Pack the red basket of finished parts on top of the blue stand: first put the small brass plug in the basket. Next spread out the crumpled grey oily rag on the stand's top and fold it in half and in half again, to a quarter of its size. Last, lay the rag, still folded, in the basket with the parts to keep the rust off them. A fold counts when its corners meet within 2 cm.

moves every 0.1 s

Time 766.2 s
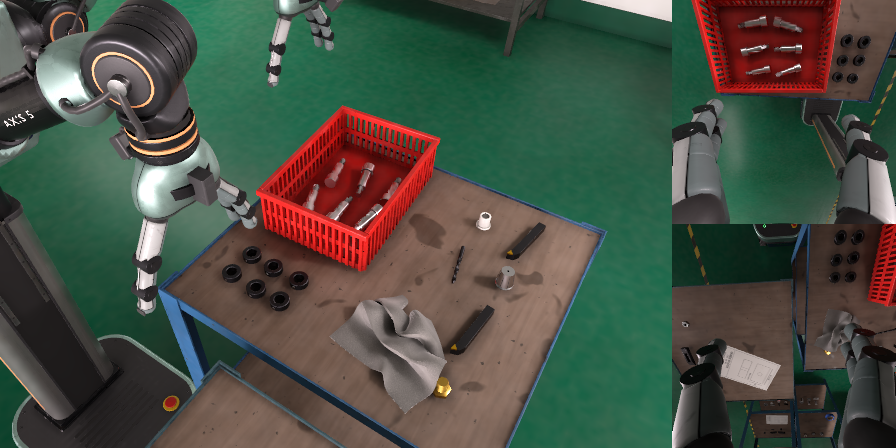C546 R465615353500600500555500583126t500425646i512574647m488574647e390583365 L486624472500600500445500417126t500575645i512426647m488426647e422555519

R496500500 L498499500
Lt500502499i500498499m500498499
Lt500510494i500490495m500490495
Lt500519488i500480489m500480489
Lt500523483i500476484m500476484
Lt500518485i500480486m500480486
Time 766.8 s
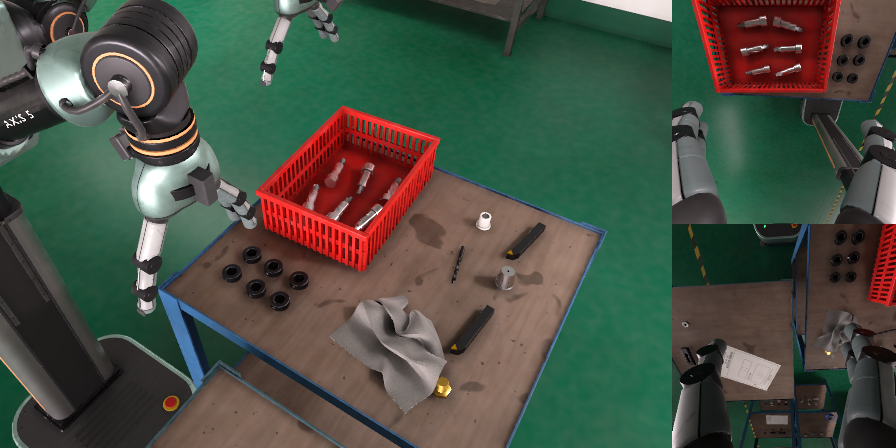C546 R465615353500600500555500583126t500425646i512574647m488574647e390583365 L486624472500600500445500417126t500595632i512406635m488406635e422555519

hold
hold
hold
L498498499t500499501i500501500m500501500
L500498495t500491508i500511506m500511506
L502499492t500488510i500513508m500513508
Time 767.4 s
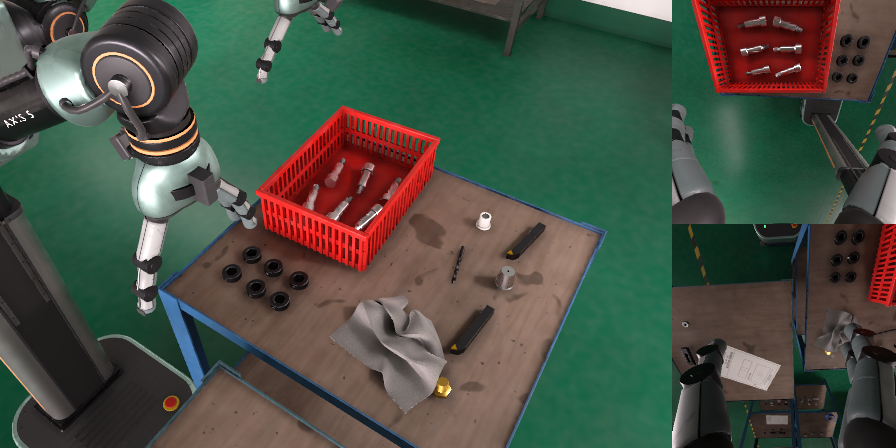C546 R465615353500600500555500583126t500425646i512574647m488574647e390583365 L487624471500600500445500417126t500600628i512401631m488401631e422554518

L501499493t500488510i500513509m500513509
Lt500488509i500512508m500512508
Lt500489508i500513509m500513509
L498499501t500488508i500513508m500513508
Lt500489506i500512506m500512506
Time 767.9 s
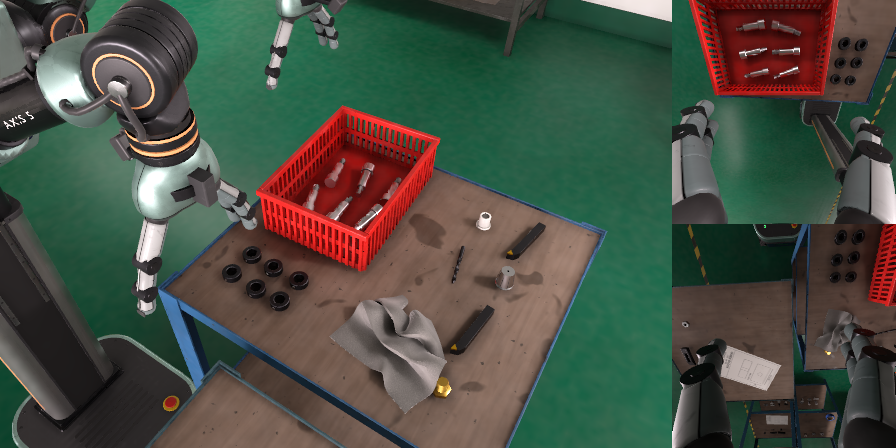C546 R465615353500600500555500583126t500425646i512574647m488574647e390583365 L487624469500600500445500417126t500583641i512418642m488418642e423553515

Lt500489503i500514503m500514503
L497498499t500491501i500512501m500512501
L496498499t500495500i500512500m500512500
Lt500498500i500511500m500511500
Lt500495500i500511500m500511500
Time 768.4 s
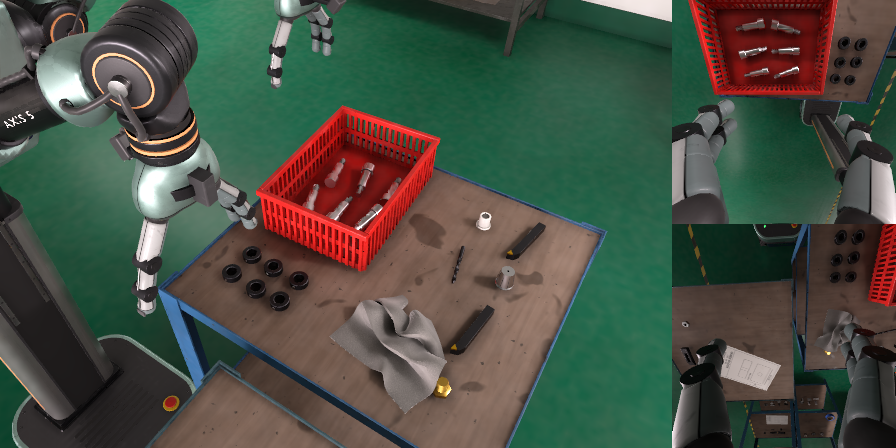C546 R465615353500600500555500583126t500425646i512574647m488574647e390583365 L487624469500600500445500417113t500569645i512440647m488440647e422553516

Lt500490500i500512500m500512500
Lt500489500i500511500m500511500
Lt500490500i500511500m500511500
Lt500491500i500512500m500512500
Lt500491500i500512500m500512500
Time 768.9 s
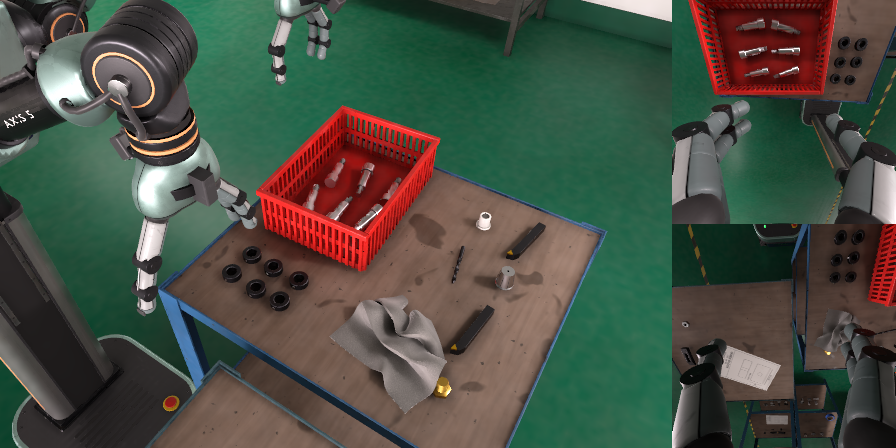C546 R465615353500600500555500583126t500425646i512574647m488574647e390583365 L487624470500600500445500417085t500557646i512454647m488454647e422553516

L498499499499500500500t500491500i500512500m500512500
L499499498498499500500t500490500i500505500m500505500
L499500496496499500500t500490500i500505500m500505500
L499500495494498500500t500490500
L500500493493498500500t500489500
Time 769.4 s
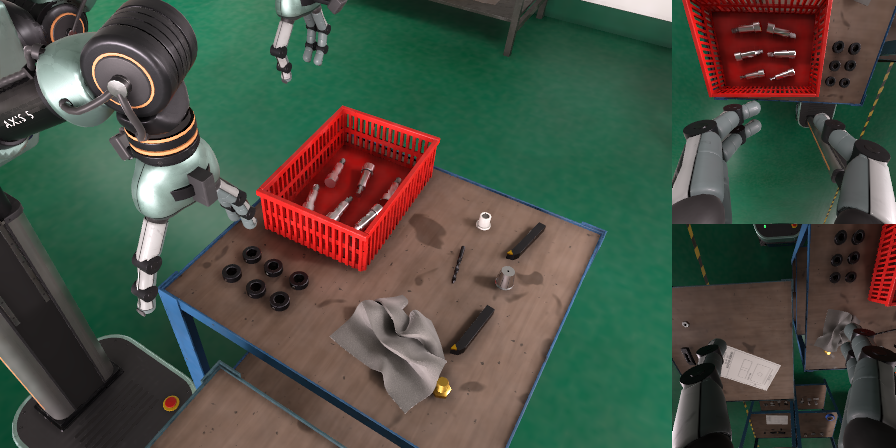C546 R465615353500600500555500583126t500425646i512574647m488574647e390583365 L487624468499600495446495416057t500541646i512467647m488467647e423554517

L501500491491497500500t500494499i500506499m500506499
L501501489489497500500t500498500i500501500m500501500
L501500487487496500500t500498500i500499500m500499500
L502500485486495500500
L503498484484495501500
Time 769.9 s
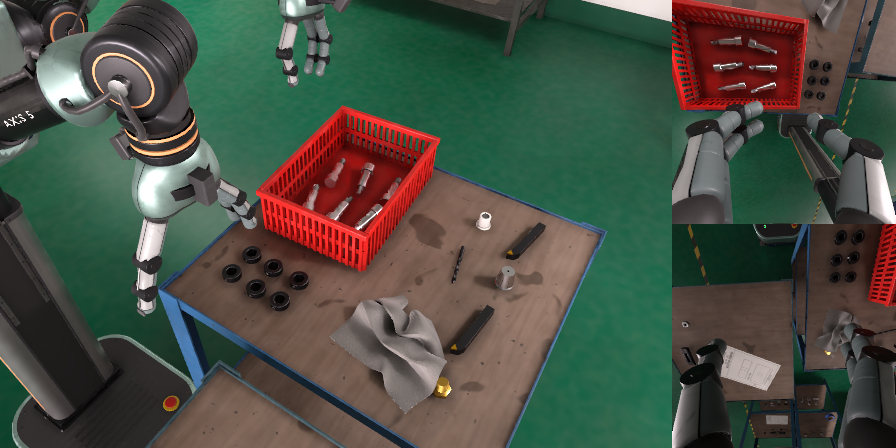C546 R465615353500600500555500583126t500425646i512574647m488574647e390583365 L489625462500597475452478415048t500534646i512469647m488469647e424559522

L504497482482494501500
L505495482481493501500
L506493481479492502500
L507490480477492502500
L508488480476491503500
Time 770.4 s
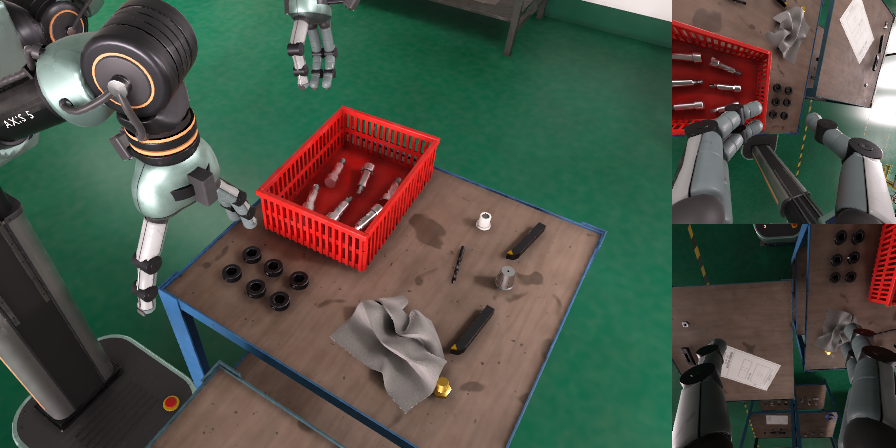C546 R465615353500600500555500583126t500425646i512574647m488574647e390583365 L492622453502585447462452421048t500533646i512468647m488468647e426570530

L510486481476490504500
L511483483475490504500
L513481484473489505500
L514479486472489507500
L516477489471488508500
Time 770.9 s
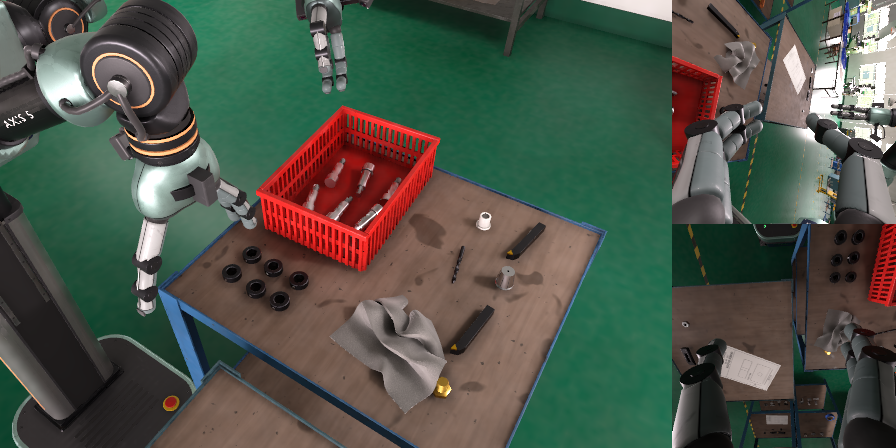C546 R465615353500600500555500583126t500425646i512574647m488574647e390583365 L499614443509554416479419446048t500533646i512468647m488468647e428586537

L517477492471487509500
L519476495470487511500
L521477499469487512500
L522479502469487514500
L523482505469488515500
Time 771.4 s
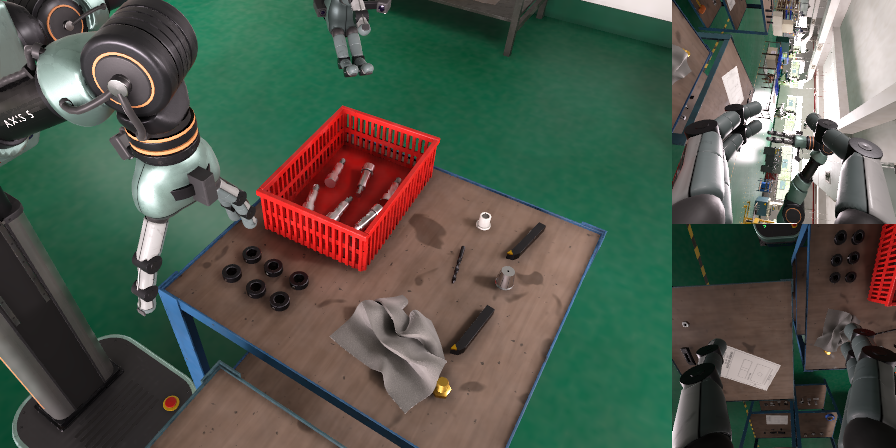C546 R465615353500600500555500583126t500425646i512574647m488574647e390583365 L512600440526504403508400498048t500533646i512468647m488468647e431608539

L525485508469488517500
L526490510469489519500
L526495511469490521500
L526501511469492522500
L526508509469493524500
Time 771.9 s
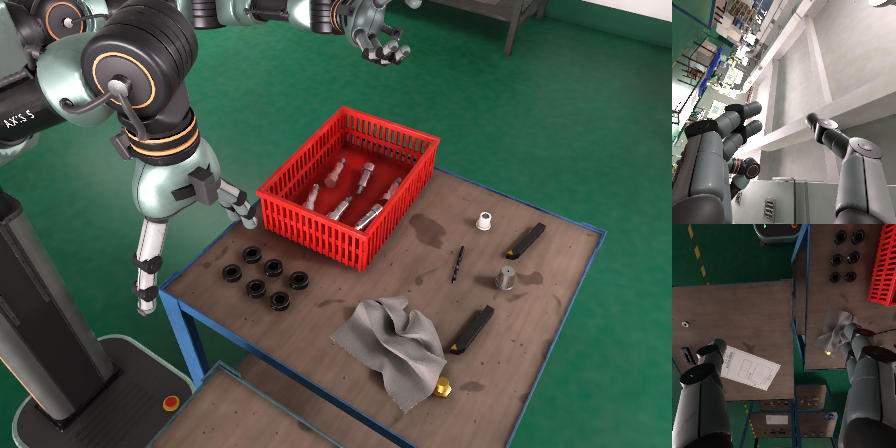C546 R465615353500600500555500583126t500425646i512574647m488574647e390583365 L528596445548467419535423553048t500533646i512468647m488468647e433630533

L526515505469494526500
L524520500471496526500
L522526495471498528500
L520530489471500530500
L518533483470503532500
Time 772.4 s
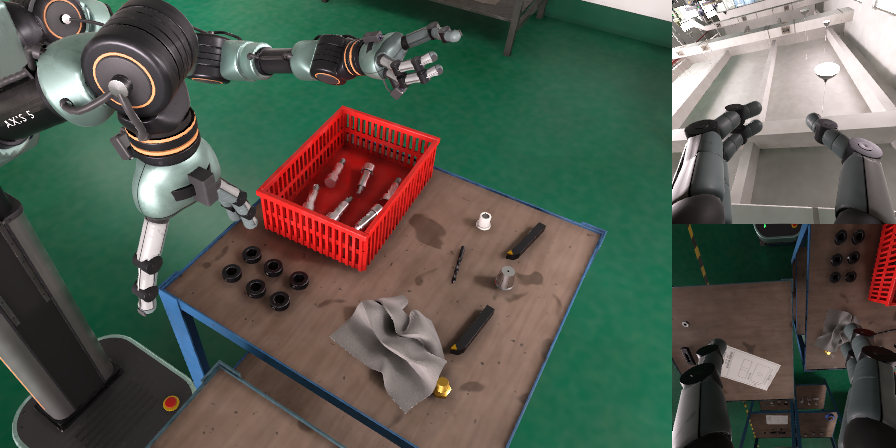C546 R465615353500600500555500583126t500425646i512574647m488574647e390583365 L542607445572460443556483581048t500533646i512468647m488468647e434652517

L519533478465506535500
L519529478463507536500
L516521481466507532500
L514516485468506528500
L512513485468505527500
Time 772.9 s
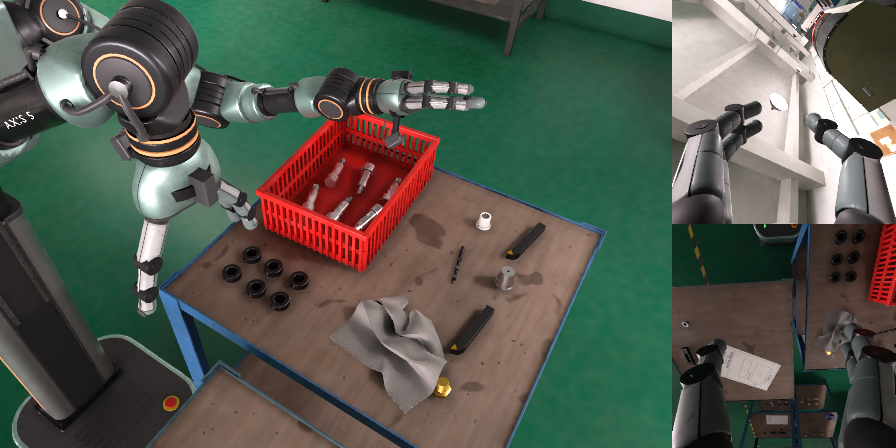C546 R465615353500600500555500583126t500425646i512574647m488574647e390583365 L553621435584474453553557563048t500533646i512468647m488468647e436662497

L511511485470504525500
L510511483470504524500
L508510480470504523500
L507509478471504523500
L505509477471503523500
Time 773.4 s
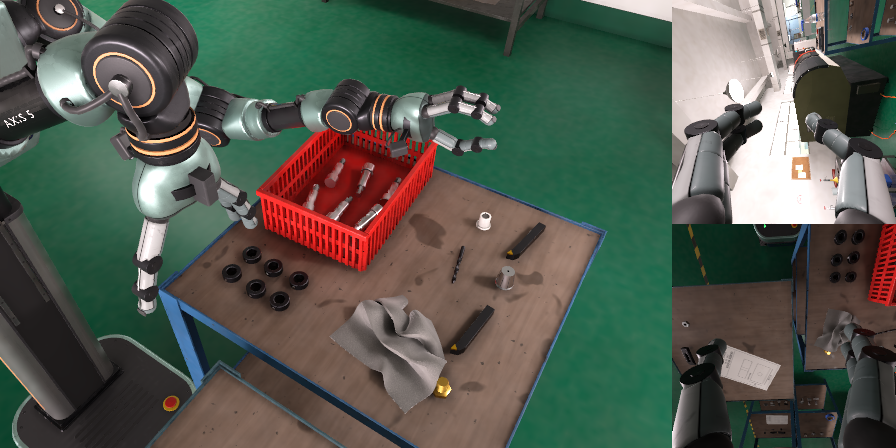C546 R465615353500600500555500583126t500425646i512574647m488574647e390583365 L560629426590489457517598512048t500533646i512468647m488468647e440663483

L504508476472502523500
L502507474472502522500
L500506473473502521500
L499506472474501521500
L498505472476501521500
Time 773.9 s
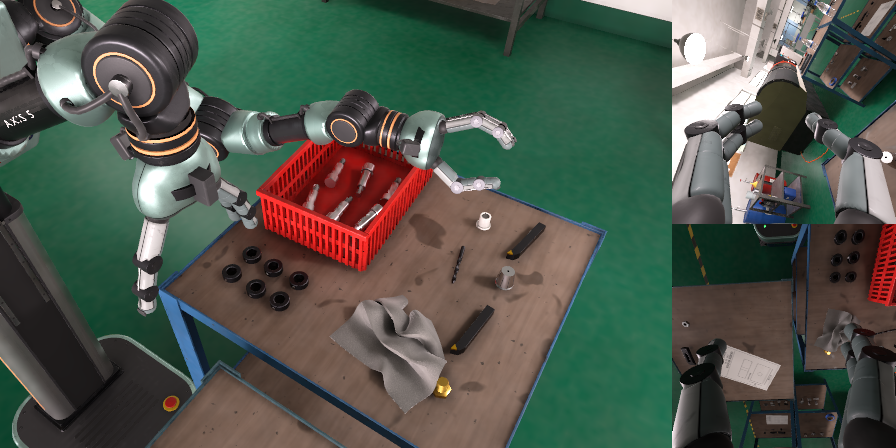C546 R465615353500600500555500583126t500425646i512574647m488574647e390583365 L562633412590503456479591464048t500533646i512468647m488468647e442660470

L496505471477501521500
L495505471479500520500
L494506471481499520500
L493507469482499521500
L491509468484499522500
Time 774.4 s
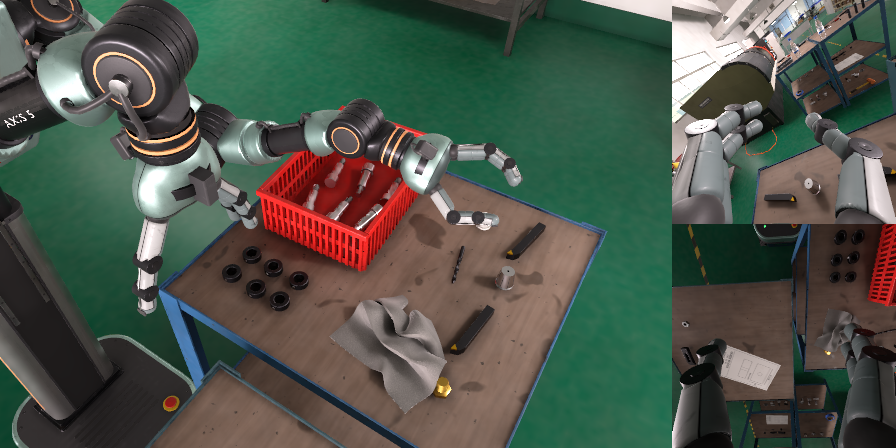C546 R465615353500600500555500583126t500425646i512574647m488574647e390583365 L560638397586519452451558435048t500533646i512468647m488468647e443656458

L490509468487498521500
L487510468490497521500
L484511468492497521500
L482512469494497521500
L480511470497497520500
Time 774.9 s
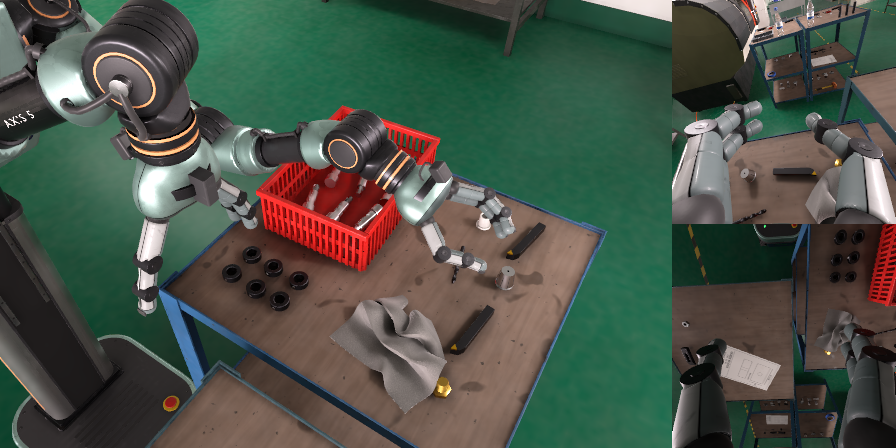C546 R465615353500600500555500583126t500425646i512574647m488574647e390583365 L555644382578538451440527425048t500533646i512468647m488468647e443649446

L479509473499497519500
L479508477500497516500
L480506480500497514500
L481505483501497513500
L482503486501497511500
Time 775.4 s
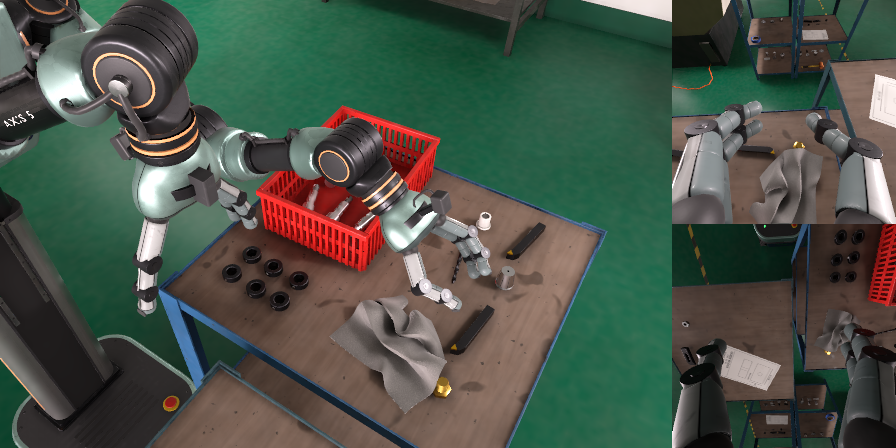C546 R465615353500600500555500583126t500425646i512574647m488574647e390583365 L544650369565561455439506421048t500533646i512468647m488468647e442641436

L484502489501498509500
L486502491501498507500
L489499494501498505500
L491500496501499504500
L494499497
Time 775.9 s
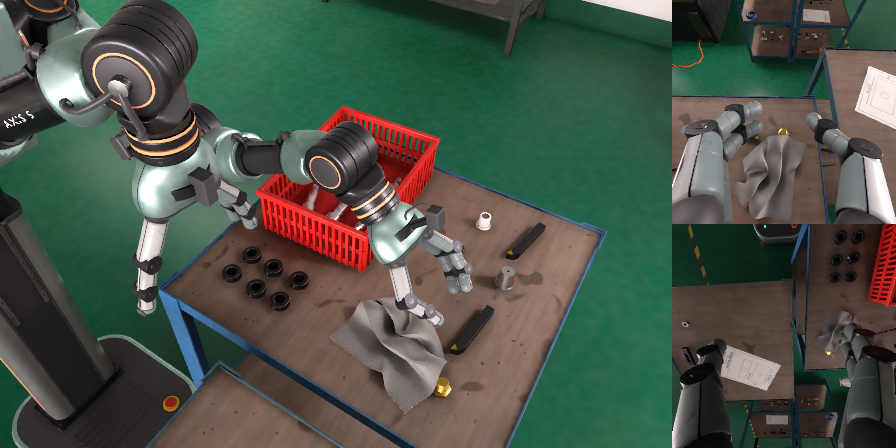C546 R465615353500600500555500583126t500425646i512574647m488574647e390583365 L538651364559569458442500419048t500533646i512468647m488468647e441637432

hold
hold
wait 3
L498498501
L498498502
hold
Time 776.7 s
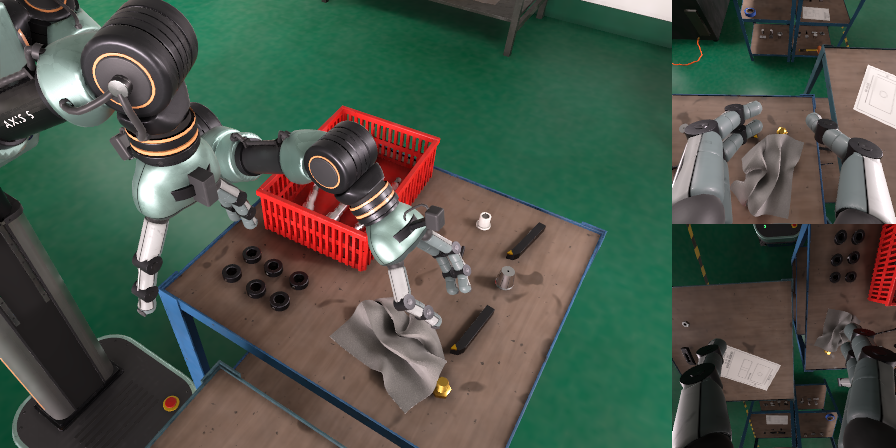C546 R465615353500600500555500583126t500425646i512574647m488574647e390583365 L538651364559569458442500419048t500533646i512468647m488468647e441637432

L498499501
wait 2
R495502500 L498501500
R495508500e501510499 L498507500e501503499
R496516501e500518499 L498515500e501512499
R496523501e501526499 L498521500e501518499
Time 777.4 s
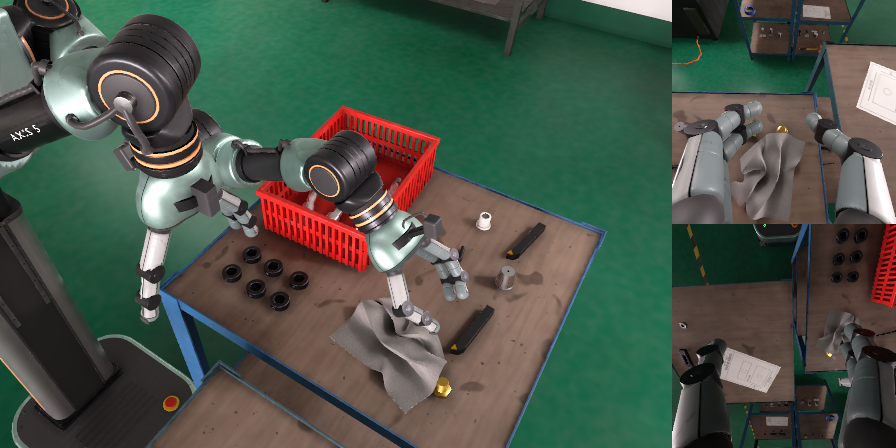C546 R465620353500600500555500583126t500425646i512574647m488574647e390586365 L538656364559569458442500419048t500533646i512468647m488468647e441640432

R496527501e503533498 L499525500e501521500
R495528500e502533498 L498526501e501522500
R495525501e501527499 L498524501e501521500
R495523501e500524499 L498523501e501520499
R495523501e500524499 L498522501e501519499
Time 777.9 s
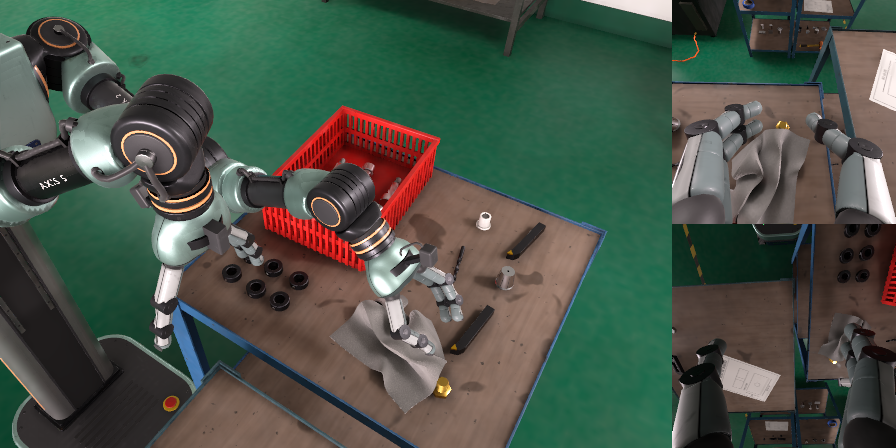C546 R465633353499600500555500583126t500425646i512574647m488574647e391601365 L538669364559569458442500419048t500533646i512468647m488468647e441652432

R495523501e500523499 L498522501e501520499
R495524500e500523499 L498522500e501520499
R495524500e500523499 L498522500e501520499
R495523500e499519500 L498521500e501519499
R495517501e497512500 L498516501e502517499
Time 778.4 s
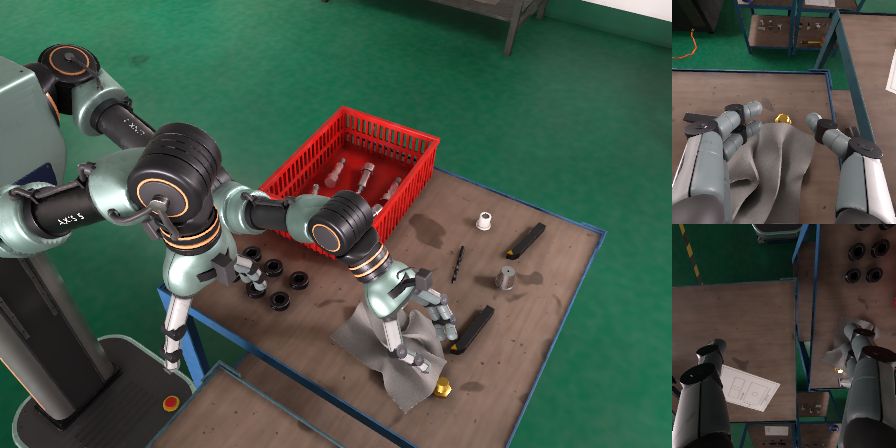C546 R465645353499600500555500583126t500425646i512574647m488574647e391613365 L538681364559569458442500419048t500533646i512468647m488468647e441665432

R495507501e497506500 L498507501e502508499
Re499502499
R496500500
hold
hold
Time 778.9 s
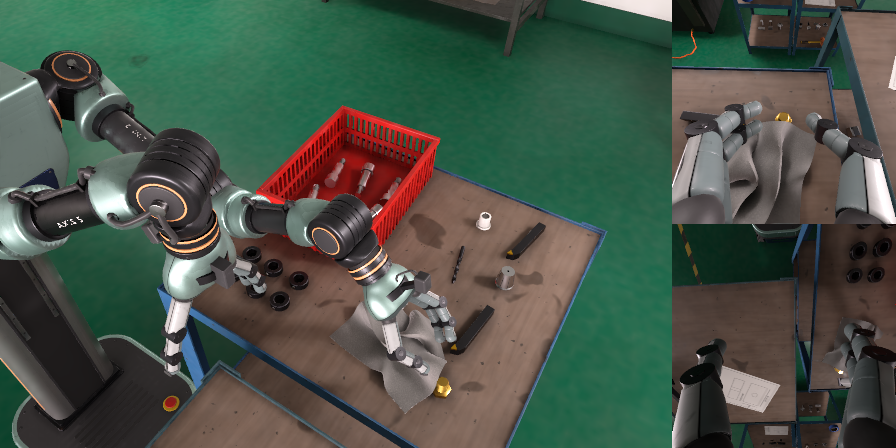C546 R464646353500600500555500583126t500425646i512574647m488574647e390614365 L538682364559569458442500419048t500533646i512468647m488468647e442668432

L499501499
L503506497
L507513494
L510520492499499500500
L510522492499499499500
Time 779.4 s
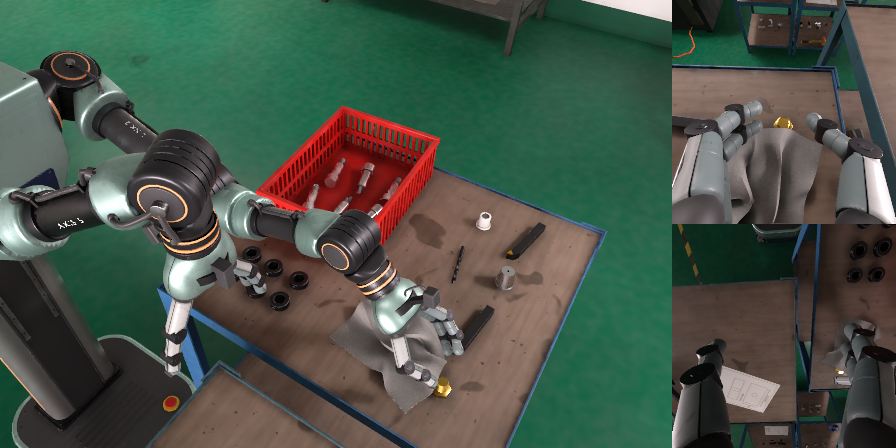C546 R465646353500600500555500583126t500425646i512574647m488574647e390614365 L542689361559569458442499418048t500533646i512468647m488468647e443664432

L506520495
R496500501 L502516498
L498514500
L496513501
L495513502
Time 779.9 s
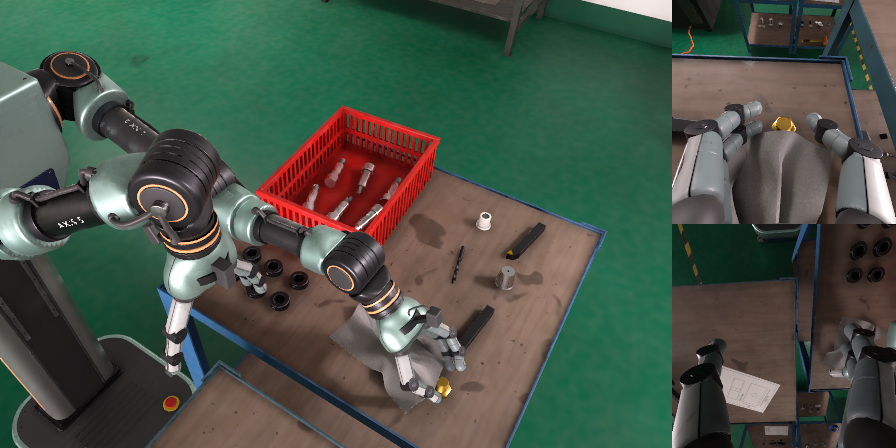C546 R465646353500600500555500583126t500425646i512574647m488574647e390614365 L543698360559569458442500418048t500533646i512468647m488468647e443661431

L495511503
L496507503
hold
L497498501
hold
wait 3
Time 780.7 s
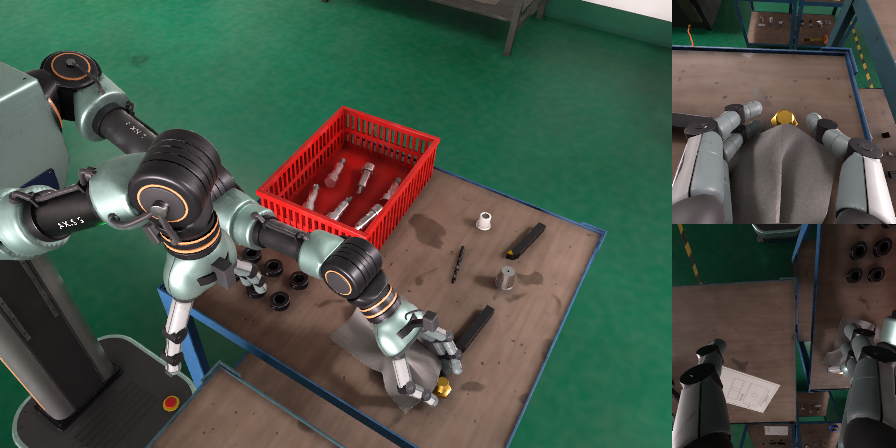C546 R465646353500600500555500583126t500425646i512574647m488574647e390614365 L543700361559569458442500418048t500533646i512468647m488468647e442665432

Lt500495500i500505500m500505500
hold
Lt500495500i500505500m500505500
Lt500495500i500505500m500505500
Lt500495500i500505500m500505500
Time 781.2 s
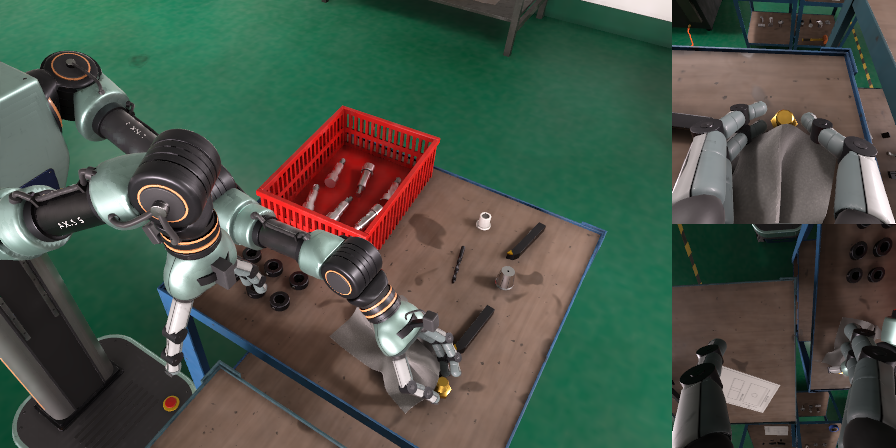C546 R465646353500600500555500583126t500425646i512574647m488574647e390614365 L543700361559569458442500418036t500527646i512474647m488474647e442665432

Lt500495500i500505500m500505500
Lt500495500i500505500m500505500
Lt500495500i500505500m500505500
Lt500495500i500505500m500505500
Lt500495500i500505500m500505500
